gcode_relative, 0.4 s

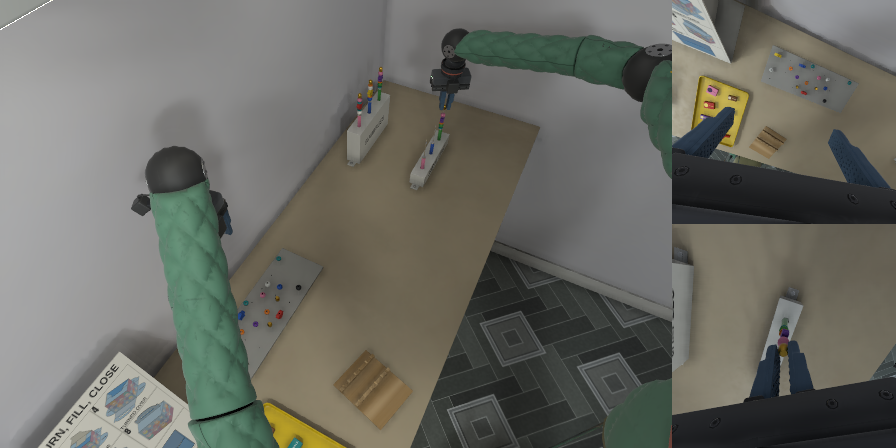R 586 -1008 183, 0 0 -100, -93 -38 0, 11. L 889 -150 421, 0 0 -100, 0 -100 0, 110. Base. Camera 501 207 1123, 22 -56 -80, -94 -33 -2

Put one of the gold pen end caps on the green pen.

T1 G91 G1 X0.1 Y1.7 Z-1.9 A0.0 B0.0 C0.0 S8.6
